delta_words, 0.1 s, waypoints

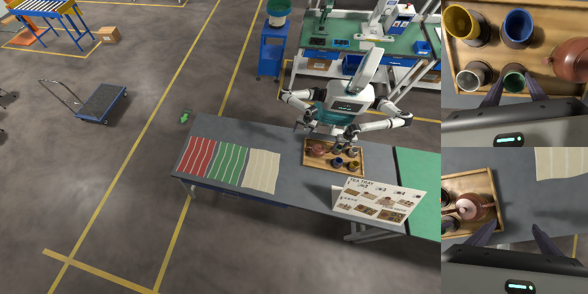R 529 1316 890, 0 100 0, -84 0 55, 100. L 826 1425 802, 0 100 0, -100 0 8, 58. Base. Camera 2284, -7 85 52, 100 8 0

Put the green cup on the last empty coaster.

R right 0 tipaway 0 L right 0 tipaway 0 open 20 B500500500
